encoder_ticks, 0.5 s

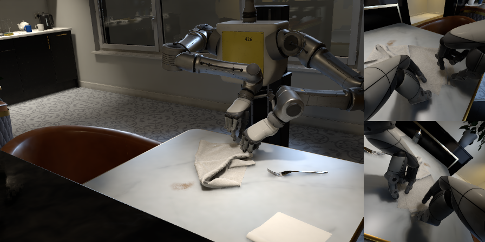R joints 90 4 -83 97 -133 100 -64, 463 177 40, 10 -1 -99, 99 -10 10, 12, tips 15 31 133, 17 70 134, 7 47 79, -11 43 71. L joints 16 65 -25 127 78 -59 29, 489 244 18, -32 -38 -87, -87 48 11, 13, tips 15 -30 134, 16 -71 135, 7 -47 80, -11 -43 72. Torso joints 602. Camera 1631 878 588, -72 -61 -33, -62 78 -6
3076,2097,1100,3151,532,3183,1317,12,15,31,133,17,70,134,7,47,79,-11,43,71,2226,2784,1765,3498,2938,1377,2380,13,15,-30,134,16,-71,135,7,-47,80,-11,-43,72,602

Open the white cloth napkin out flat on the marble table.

3059,2089,1078,3141,515,3169,1326,19,15,26,134,16,75,136,7,47,81,-11,43,71,2225,2783,1763,3497,2936,1375,2380,13,15,-29,134,16,-72,136,7,-47,79,-11,-43,71,601
